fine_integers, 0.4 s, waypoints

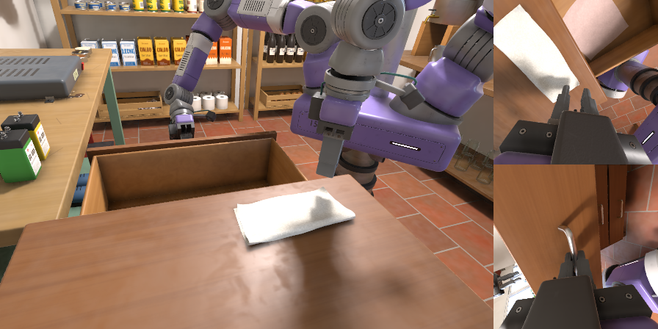R 283 -424 701, 61 61 -50, -35 -36 -87, 10. L 404 -37 884, 0 0 -100, -100 -4 0, 23. Camera 835 11 1137, -76 -35 -54, -45 89 6
28323,-42395,70056,-19708,8111,-4720,968,40425,-3728,88368,-22652,21760,31,2321

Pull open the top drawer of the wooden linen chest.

28294,-42325,70161,-19678,8209,-4746,3368,40388,-3692,88385,-22651,21762,22,2321
